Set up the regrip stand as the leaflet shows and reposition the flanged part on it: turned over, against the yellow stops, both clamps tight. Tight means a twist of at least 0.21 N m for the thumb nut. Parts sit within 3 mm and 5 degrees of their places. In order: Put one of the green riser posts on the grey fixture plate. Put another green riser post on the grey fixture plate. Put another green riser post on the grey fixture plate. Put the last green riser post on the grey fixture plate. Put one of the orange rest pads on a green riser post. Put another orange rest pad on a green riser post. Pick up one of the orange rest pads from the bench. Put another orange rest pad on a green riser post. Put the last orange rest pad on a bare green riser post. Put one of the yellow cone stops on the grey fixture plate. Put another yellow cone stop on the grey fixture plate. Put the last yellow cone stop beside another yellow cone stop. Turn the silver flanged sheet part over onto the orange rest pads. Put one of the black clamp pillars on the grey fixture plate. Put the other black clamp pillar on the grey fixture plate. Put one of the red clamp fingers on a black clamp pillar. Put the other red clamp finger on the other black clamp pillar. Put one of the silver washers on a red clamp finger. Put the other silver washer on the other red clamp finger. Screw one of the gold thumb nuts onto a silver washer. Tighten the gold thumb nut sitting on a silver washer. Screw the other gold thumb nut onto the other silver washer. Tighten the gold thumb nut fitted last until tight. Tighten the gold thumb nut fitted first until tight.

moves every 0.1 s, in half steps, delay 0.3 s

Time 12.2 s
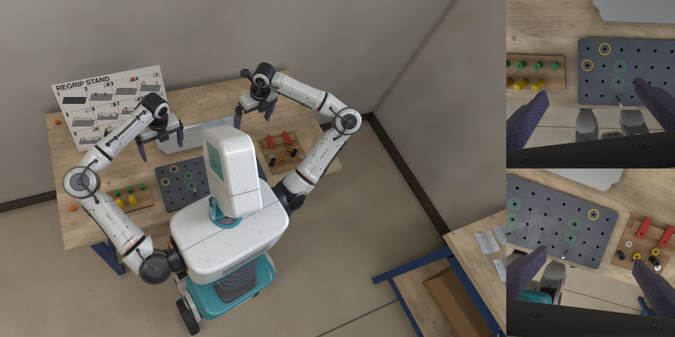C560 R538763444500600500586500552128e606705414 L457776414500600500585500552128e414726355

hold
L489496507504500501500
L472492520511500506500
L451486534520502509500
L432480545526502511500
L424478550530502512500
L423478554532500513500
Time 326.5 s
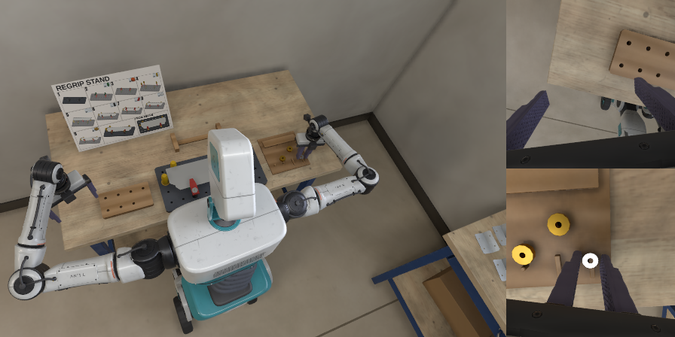C560 R609835457500600500599500516028e643760390 L389795363500600500571500570128e385760295

R500500500500500500496
R500500500
hold
hold
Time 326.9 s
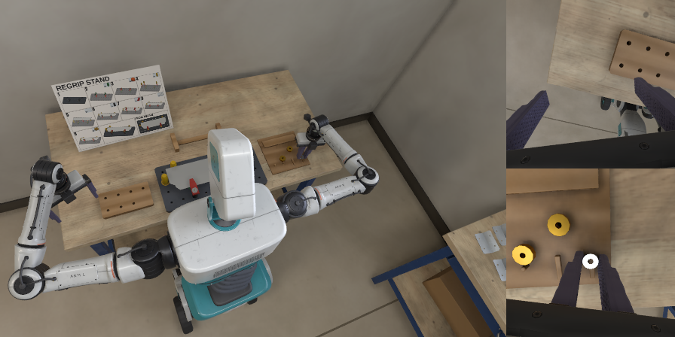C560 R609835457499600500599501516023e643760391 L389795363500600500571500570128e385760295

R500492500
R500484500
R503470499
R503456499
R501438498
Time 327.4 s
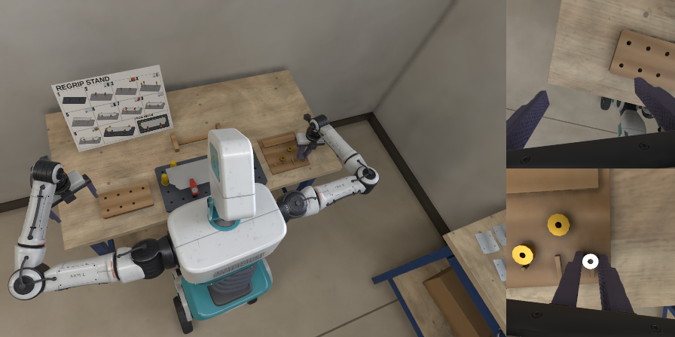C560 R609834457500600500599500516023e643760391 L389795363500600500571500570128e385760295

R496424499
R487428494
R476442490
R458462480
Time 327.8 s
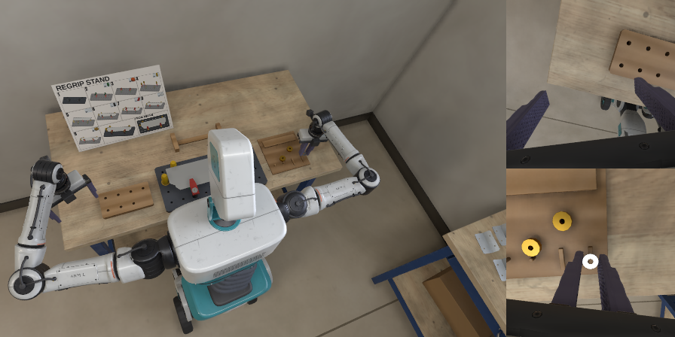C560 R609825457500600500599500516023e643760390 L389795363500600500571500570128e385760295

R444478471
R434488465
R427496461
R422498457
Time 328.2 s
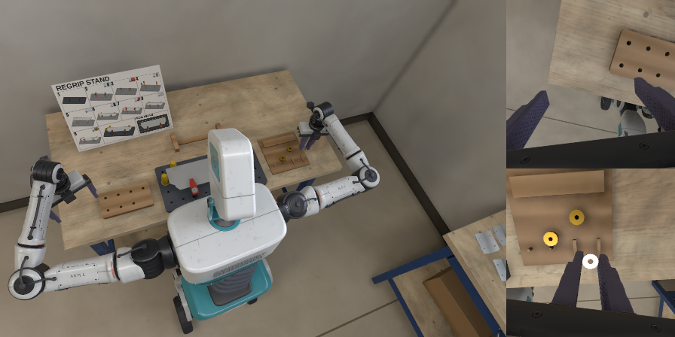C560 R604812454500600500599500516023e642758391 L389795363500600500571500570128e385760295

R420498454
R422500457
R422502457e482476530 Le498500499
R424502457
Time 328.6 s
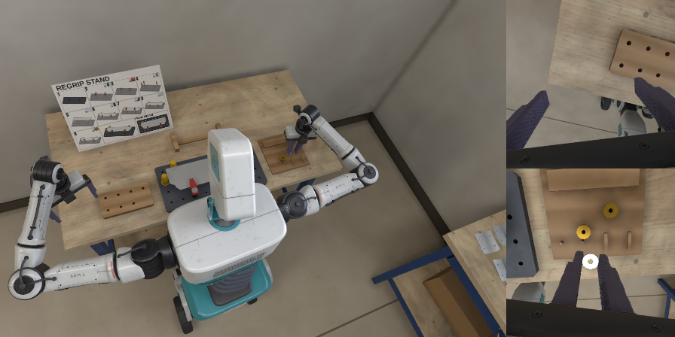C560 R588810446500600500599500516023e641757395 L389795363500600500571500570128e385760295

R424500457
R424502457e466472544
R423502459
R423500459
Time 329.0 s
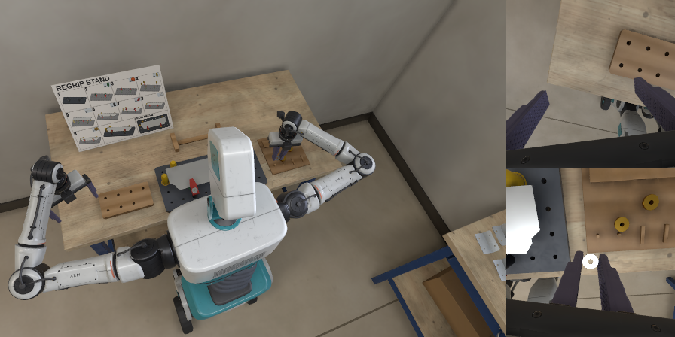C560 R571810437500600500599500516023e637752402 L389795363500600500571500570128e385760295

R423500459e443464550
R420498460
R422498461
R432502464
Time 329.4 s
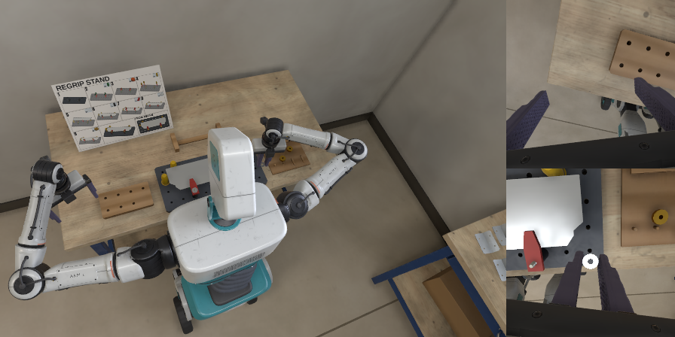C560 R554810428501600500599499516023e627746413 L389795363500600500571500570128e385760296

R444508471
R468518483
R489524494e490500505
R501522498 Le501496498
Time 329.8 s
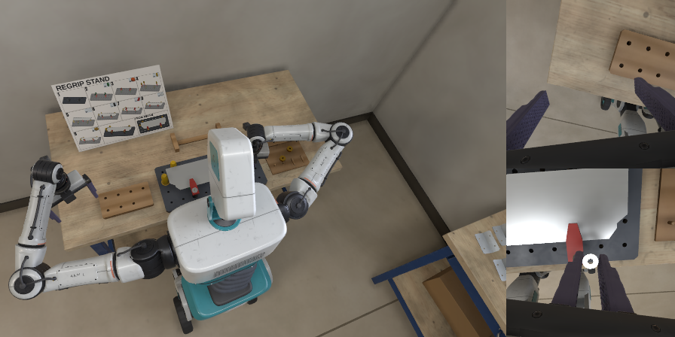C560 R538811419501600500599499516023e612739424 L389795363500600500571500570128e385761296

R500516500
R499510502
R502506501
R502502501
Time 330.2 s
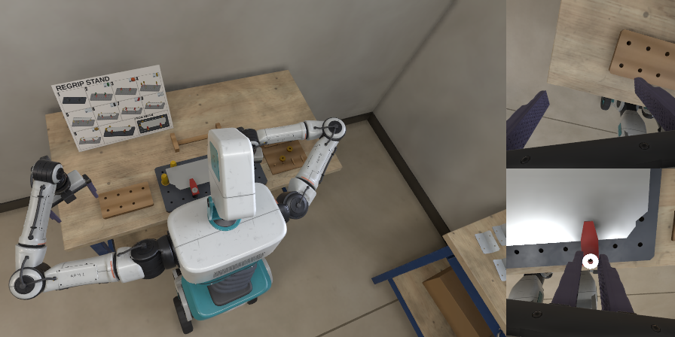C560 R534815417500600500599500516023e608738426 L389795363500600500571500570128e385761296

hold
hold
R499502497
R499506496
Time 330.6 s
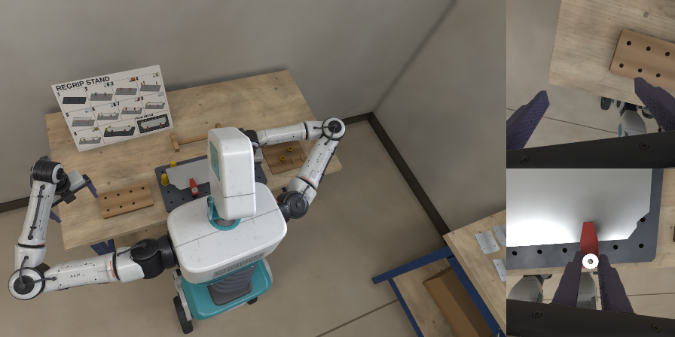C560 R534816417500600500599500516023e608738427 L389795363500600500571500570128e385760296

R501506498
R500506500
hold
hold
hold
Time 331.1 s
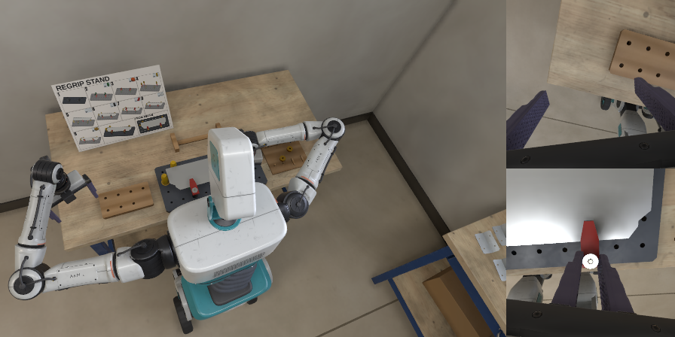C560 R534817416500600500599500516023e607739427 L389795363500600500571500570128e385760296

hold
R500502500500502500496
R500506500
R500508500
R500508500
R500506500
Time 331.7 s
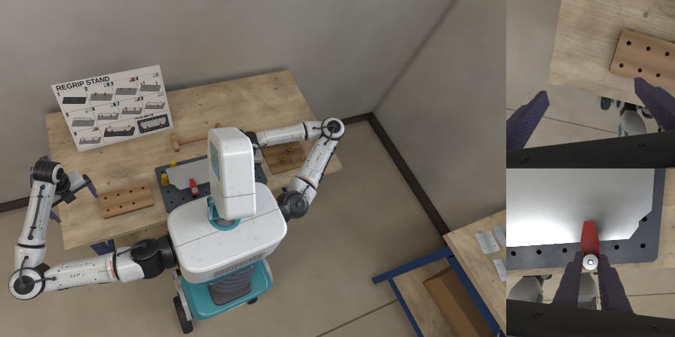C560 R534818417500600500599500515022e607739427 L389795363500600500571500570128e385760296

R498504499
hold
hold
R500500500
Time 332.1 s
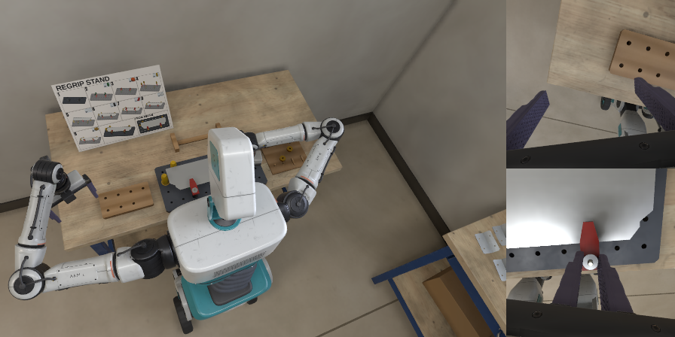C560 R534820417500600500599500515022e607740427 L389795363500600500571500570128e385760296

hold
R500500500500500500515
R500500500500500500514
hold
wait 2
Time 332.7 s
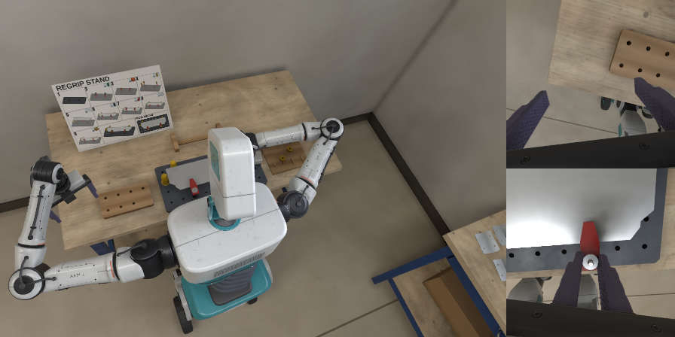C560 R534820416500600500599500515022e607740427 L389795363500600500571500570128e385760296

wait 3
R500480500
R502458501
R514450509
R531454521500498500505
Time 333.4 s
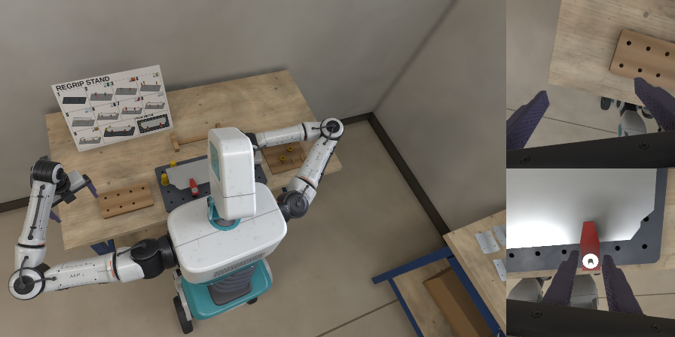C560 R534820416500600500599500515036e607740427 L389795363500600500571500570128e385760296

R551474536
R564494547500498500500
R569502551
R571502553501498498503
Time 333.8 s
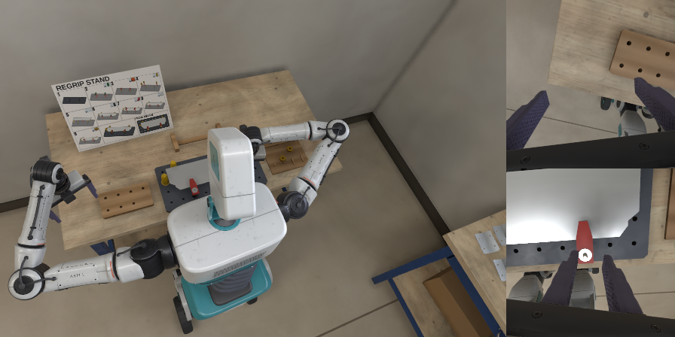C560 R537810419499600500599501516036e612738424 L389795363500600500571500570128e385760296

R571504553501498498500
R569504551
R569502551501498498500
R571500552
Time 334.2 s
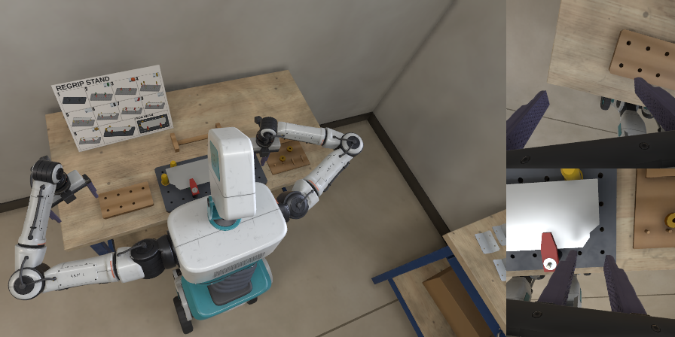C560 R552809429499600500599501517041e626745414 L389795363500600500571500570128e385760295

R571498552502498501500
R572500550502498501503
R566508548501498498500
R556518540501498498500
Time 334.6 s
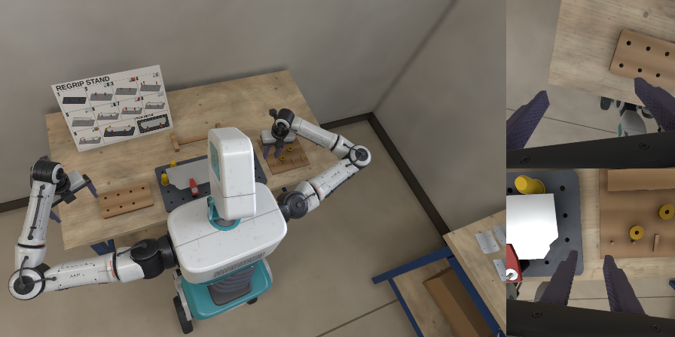C560 R565810439499600499598501518039e634750406 L389795363500600500571500570128e385760295

R540538531
R526556517
R512566508
R504568501
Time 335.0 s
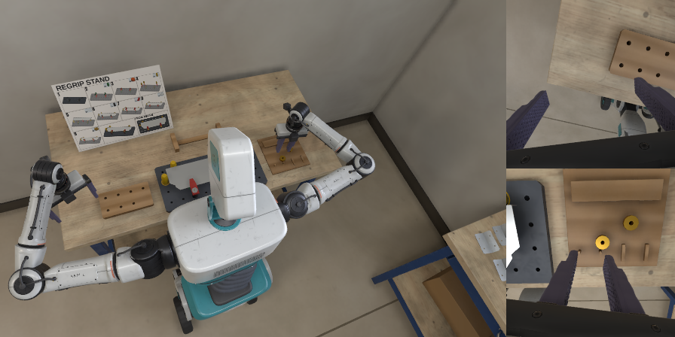C560 R582812450499600499598502520039e638754400 L389795363500600500571500570128e385760295

R500554500
R500536500
R499518502
hold
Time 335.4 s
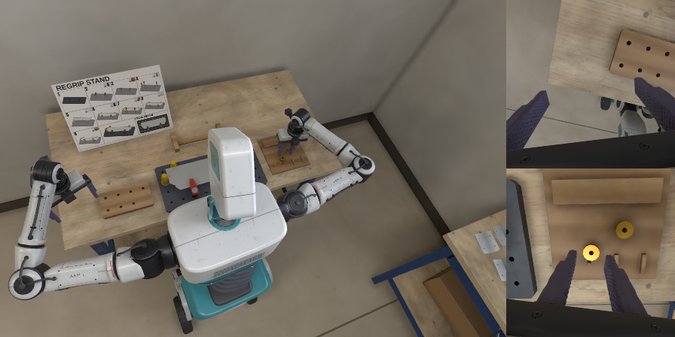C560 R585825452499600499598501520042e638755399 L389795363500600500571500570128e385760295

hold
hold
R501508496
R504518495501500498500
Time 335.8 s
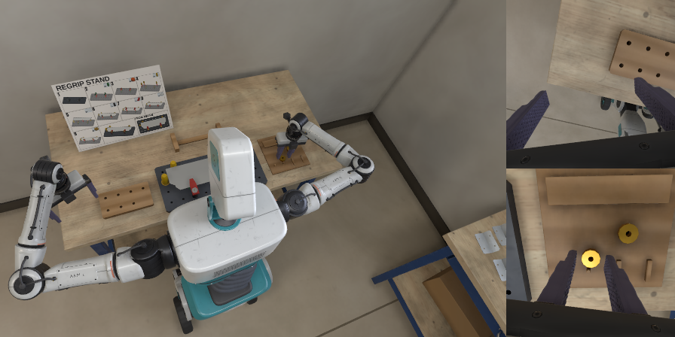C560 R585830453499600500598501520042e638756400 L389795363500600500571500570128e385760296

R503522497
R500518500
R500512500
R500508500
R500506500
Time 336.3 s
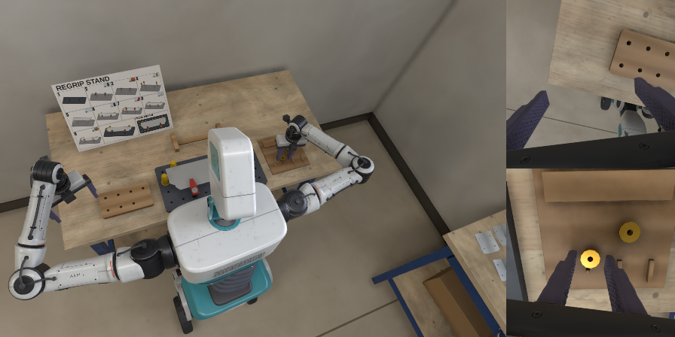C560 R586833452500600500598500520042e638756399 L389795363500600500571500570128e385760296

hold
R501500498
hold
hold
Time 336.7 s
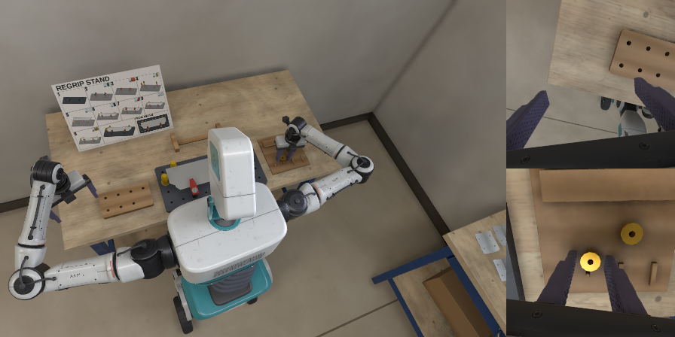C560 R586835452500600500598500520042e638756400 L389795363500600500571500570128e385760296

hold
R499500502
R499502504
R499502504
hold
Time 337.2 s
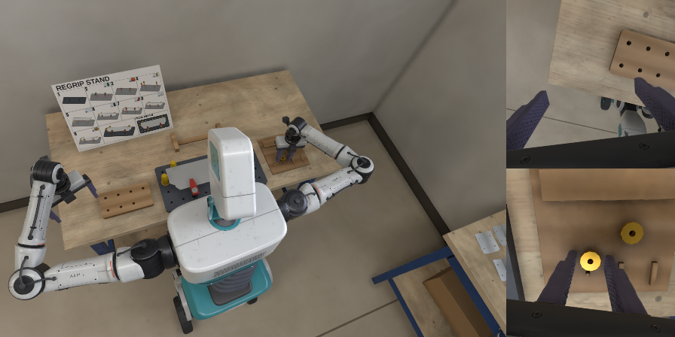C560 R586835452500600500598500520042e638756399 L389795363500600500571500570128e385760296

hold
R500500500500500500494
hold
R500500500500500500494
hold
R500500500500500500494
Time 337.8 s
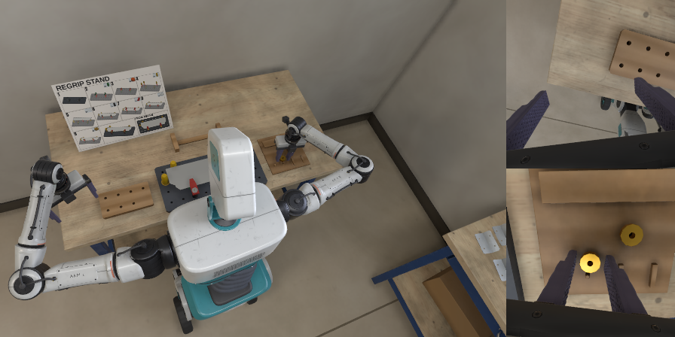C560 R586836452500600500598500520042e638756400 L389795363500600500571500570128e385760296

hold
R500500500500500500494
hold
R500500500500500500494
hold
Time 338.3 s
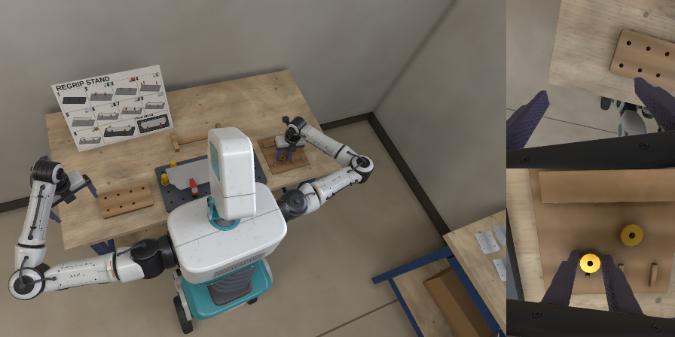C560 R586836452500600500598500520034e638756400 L389795363500600500571500570128e385760296

R500500500500500500494
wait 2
R500494500
R500484500
R500470500
R500454500
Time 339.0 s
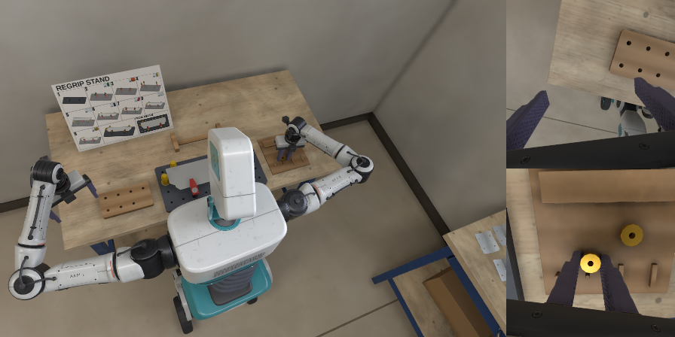C560 R586836452500600500598500520029e638756400 L389795363500600500571500570128e385760296

R500436500
R497422501
R494422498
R486428491498498499500
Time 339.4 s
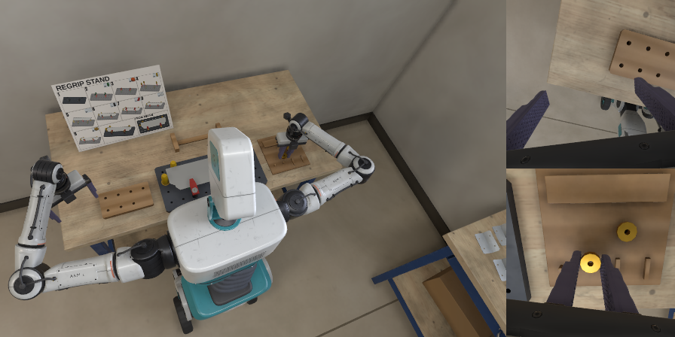C560 R586828452500600500598500520029e638756399 L389795363500600500571500570128e385760296

R470448482498490499500
R453468471500482500500
R438482464500476500500
R430492457498474499500
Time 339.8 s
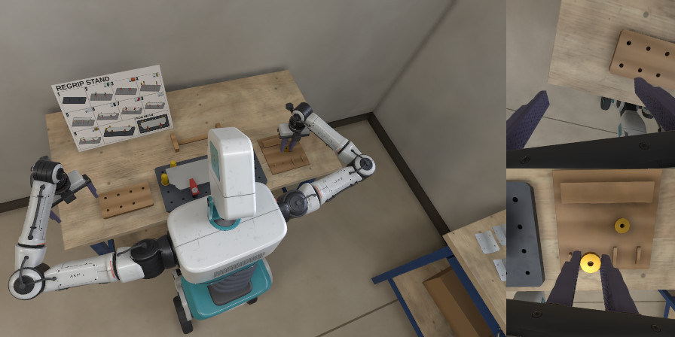C560 R583811451500600500598500521029e638754400 L389795363500600500571500570128e385760296

R424498455498474499500e473480535
R422500457499476502500
R420500456499476502500
R420502454499474502500
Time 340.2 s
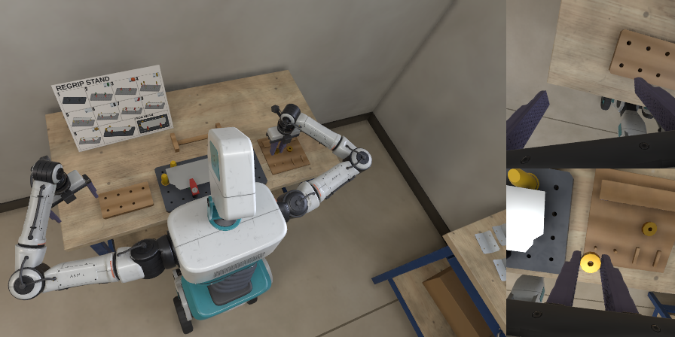C560 R569808443501600500592499539029e634752405 L389795363500600500571500570128e385760296

R420502456499474502500e449476544
R422502455499474502500
R424498455500474500500
R425498454499474502500
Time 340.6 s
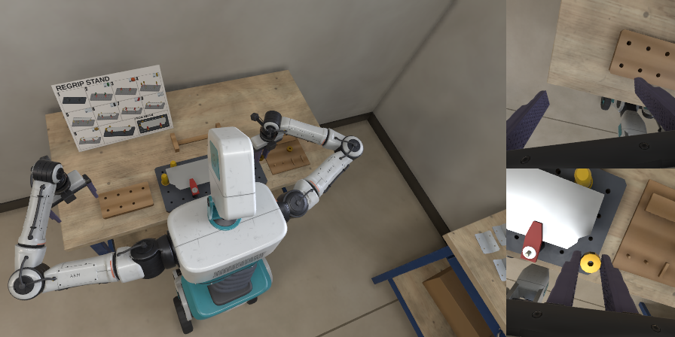C560 R552808433500600500583500556029e626748415 L389795363500600500571500570128e385760295

R427500454497474501500
R426500456497476501500e422476537
R422498457500476500500
R420498456499474502500
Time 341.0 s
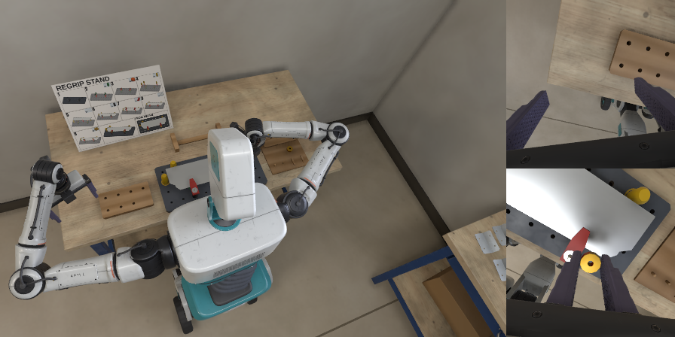C560 R535808424500600500571500571029e612743425 L389795363500600500571500570128e385761296

R421500459499474502500
R423500459499474502500
R422498457499474502500e406486508
R420498456499474502500
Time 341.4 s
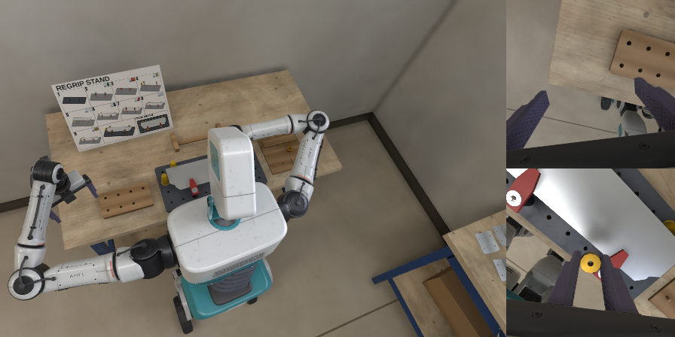C560 R518808414501600500556500583029e593738433 L389795363500600500571500570128e385760295

R421500459500476500500
R424502462499476502500
R434506465499478502500
R449512470499482502500
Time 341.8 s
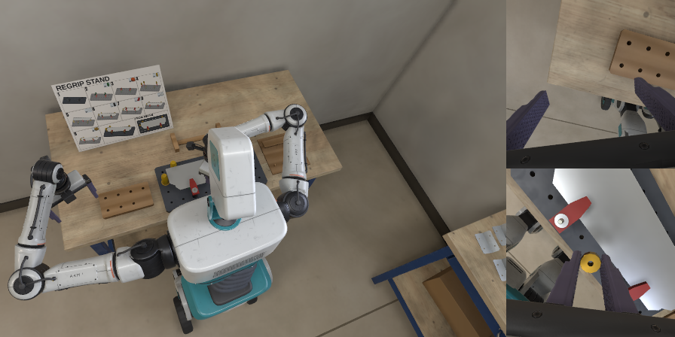C560 R501808405501600500538500592029e572736436 L389795363500600500571500570128e385760295

R472520484e468504494
R491526495
R500522500
R503516499
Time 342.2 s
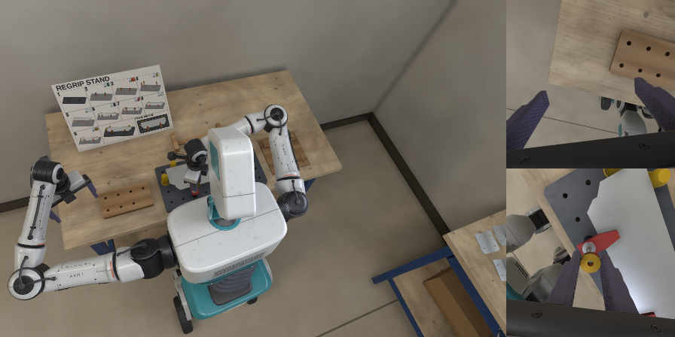C560 R488810398501600499524500597029e554737434 L389795363500600500571500570128e385760295

R502510501
R500506500
hold
hold
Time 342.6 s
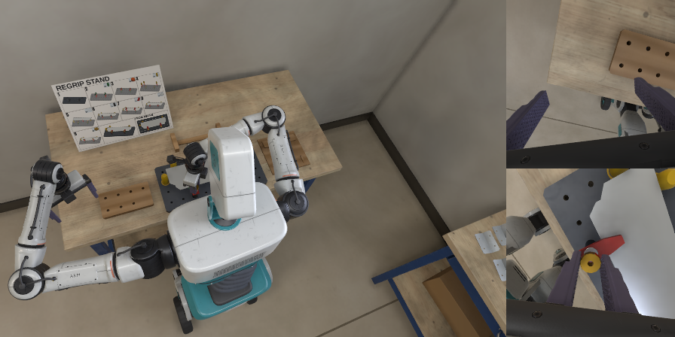C560 R488815398500600499524501597029e553738434 L389795363500600500571500570128e385760295

R500500500500498500500
hold
hold
hold
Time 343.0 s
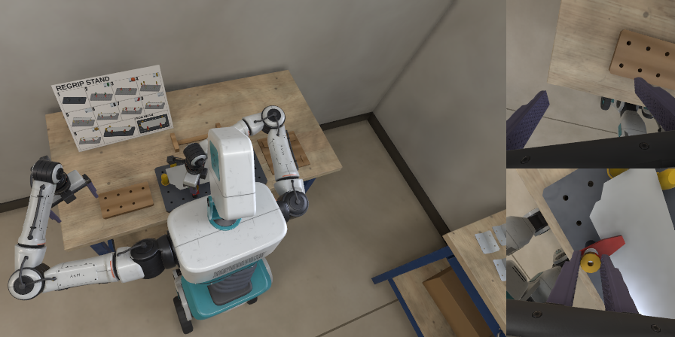C560 R488815398500600499524501597029e553739434 L389795363500600500571500570128e385760295

R502502501500502500500
R502504501
R500504500
R500504500
R500504500
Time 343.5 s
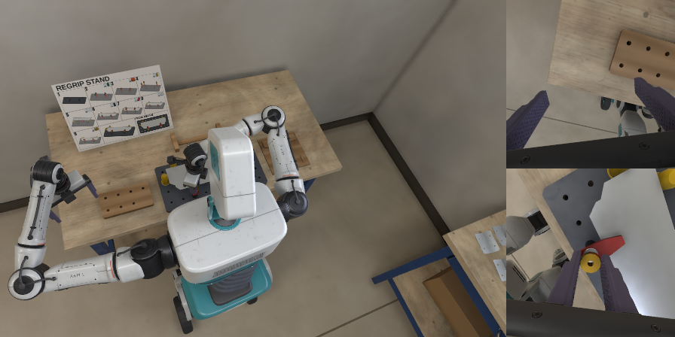C560 R488815398500600499524501597029e553739434 L389795363500600500571500570128e385760295

R500504500
R500504500502500501500
R501504498
R501506498
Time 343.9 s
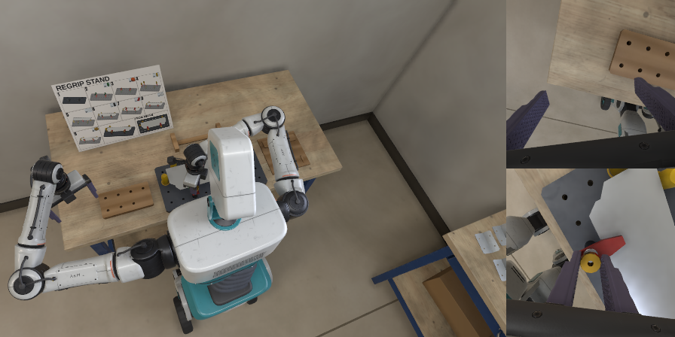C560 R488816398500600499524501597029e553739434 L389795363500600500571500570128e385760295

R500500500500500500500
hold
hold
hold
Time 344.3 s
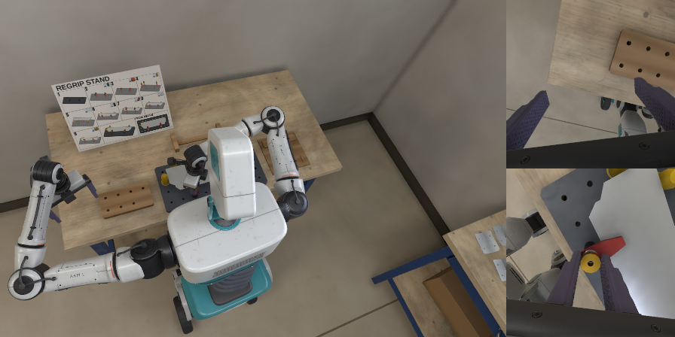C560 R488817398500600501524500597029e553739434 L389795363500600500571500570128e385760295

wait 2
R501498498498502499500
R501500498498518499500
R503502499500542500500
R502504501500566500500
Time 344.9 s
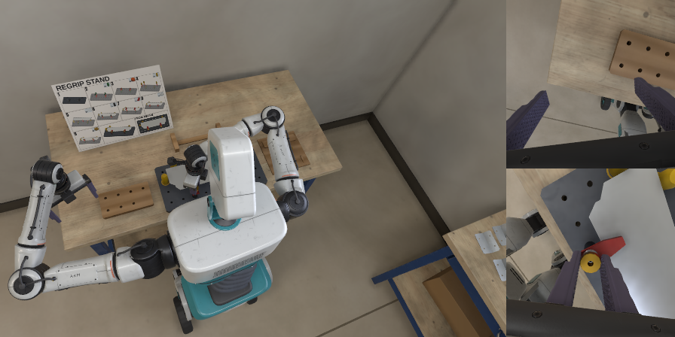C560 R488817398500600500525500597029e553739434 L389795363500600500571500570128e385760295

R502504501500582500500
R503504499498590499500
R503500499498592499500
R503500499498594499500
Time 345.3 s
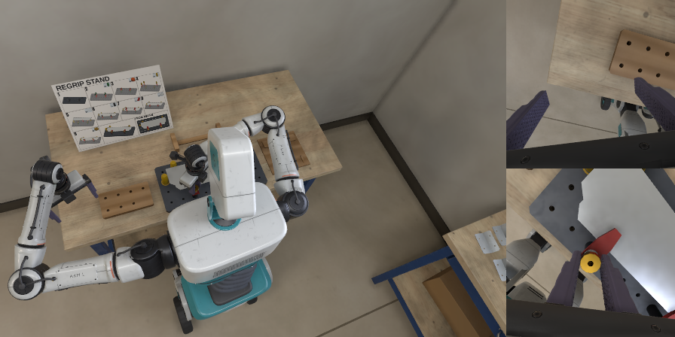C560 R488817398499600500558500581029e553739434 L389795363500600500571500570128e385760295

R503502499501594498500
R501502498500592500500
R501504498500592500500
R503504499500594500500
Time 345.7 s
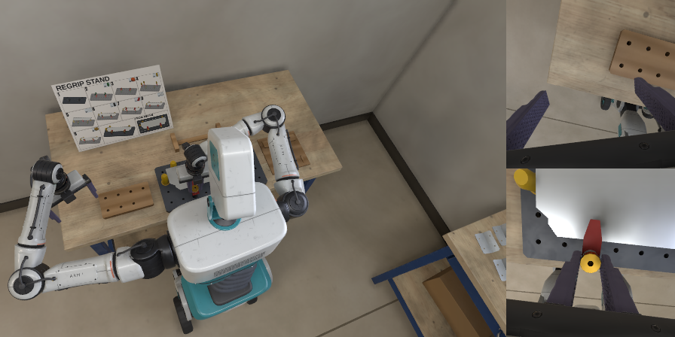C560 R487817398499600500597501524029e553737434 L389795363500600500571500570128e385760295

R501502498500594500500
R501502498500592500500
R501502498499592502500
R501504498499594502500
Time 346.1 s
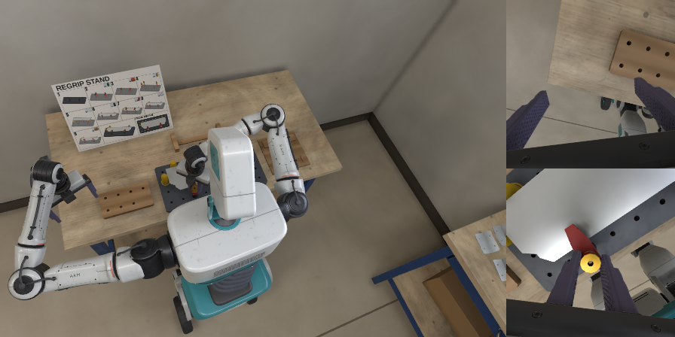C560 R487818398500600501589501455029e552735433 L389795363500600500571500570128e385760295

R501504498500594500500
R501504498500592500500
R501502498500592500500
R501502498500592500500
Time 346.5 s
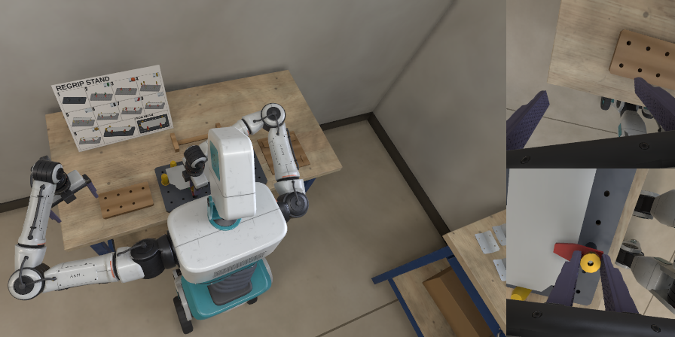C560 R487818398500600501539501408029e552733432 L389795363500600500571500570128e385760295

R501502498499594502500
R501502498499594502500
R500502500500592500500
R500504500500592500500
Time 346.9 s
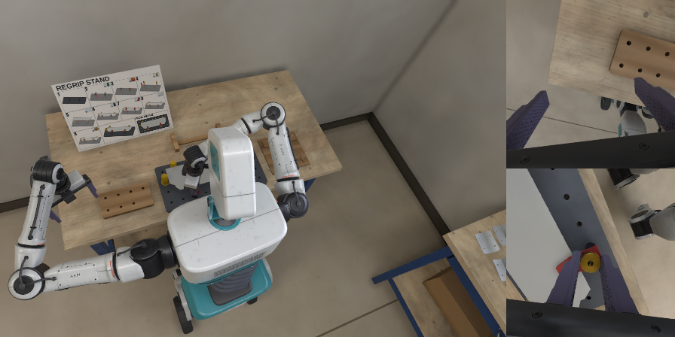C560 R487818398500600501471501404029e551730431 L389795363500600500571500570128e385760295

R500502500500594500500
R500502500500594500500
R502502501500594500500
R502502501500592500500
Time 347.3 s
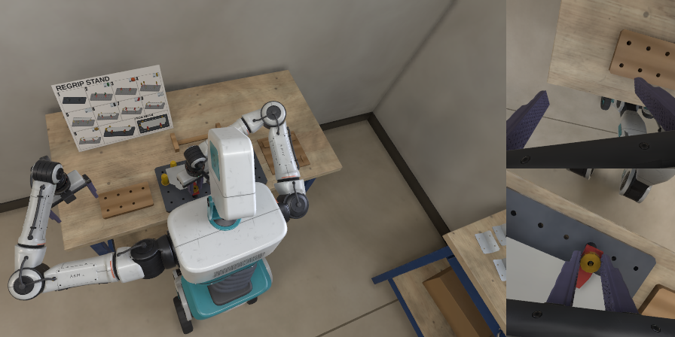C560 R487818398500600501416501446029e551727430 L389795363500600500571500570128e385760295

R502502501500592500500
R502502501500594500500
R502504501500594500500
R502502501500592500500
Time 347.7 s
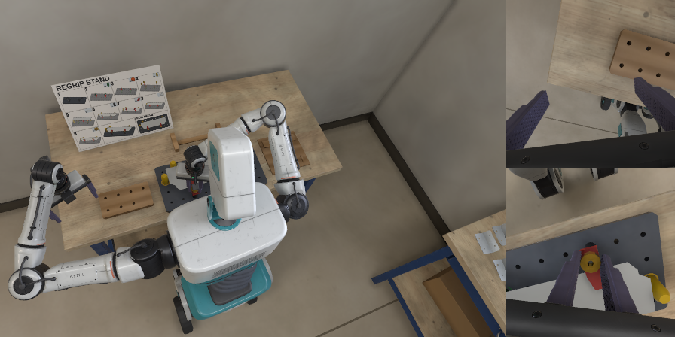C560 R488818398501600501401500513029e550723428 L389795363500600500571500570128e385760295

R503502499500590500500
R503504497500578500500
R503502499500562500500
R503502499503538499500
